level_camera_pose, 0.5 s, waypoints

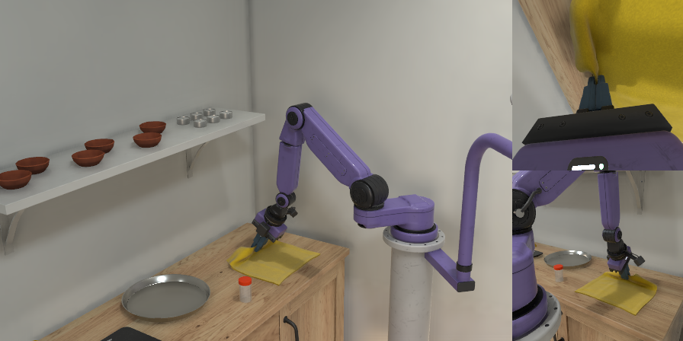R -22 855 1830, -42 85 30, 70 52 -49, 5. Camera 896, -1 31 95, 100 3 0
R494714707458585530570552451005

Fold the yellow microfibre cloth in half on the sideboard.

R499713704445574539560567457000
